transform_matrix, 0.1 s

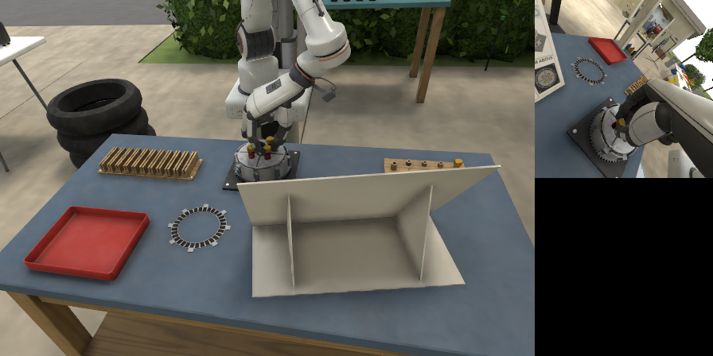R 548 132 102, -7 -9 -99, 28 -96 7, 10, tips 21 50 177, 34 83 178, 9 81 177, -14 61 79, -31 59 72. Base. Camera 1305 315 636, -75 -19 -64, -19 98 -7
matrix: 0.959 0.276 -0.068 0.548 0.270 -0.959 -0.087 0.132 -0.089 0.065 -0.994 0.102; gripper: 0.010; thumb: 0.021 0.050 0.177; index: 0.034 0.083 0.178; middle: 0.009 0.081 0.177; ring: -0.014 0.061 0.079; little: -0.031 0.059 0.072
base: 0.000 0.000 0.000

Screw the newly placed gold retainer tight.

matrix: 0.976 -0.188 -0.109 0.551 -0.195 -0.980 -0.050 0.131 -0.097 0.070 -0.993 0.102; gripper: 0.000; thumb: 0.024 0.063 0.173; index: 0.032 0.077 0.175; middle: 0.009 0.078 0.175
